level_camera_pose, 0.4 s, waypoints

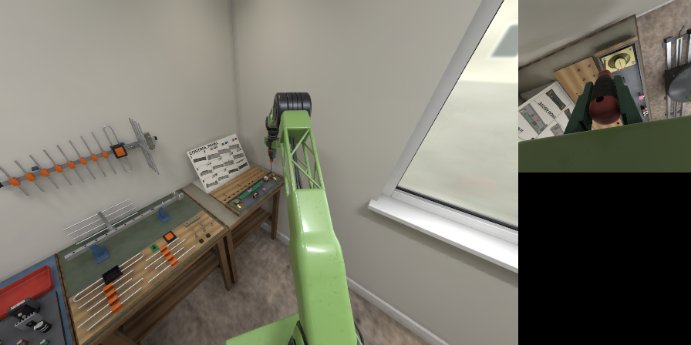R 90 598 1075, 0 100 1, 68 0 -73, 32. Base. Camera 760, 0 56 83, 100 0 0
R522650519500600501568500427032 B500500500

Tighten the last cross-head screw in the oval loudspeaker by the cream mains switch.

R522649519500600501598500482001
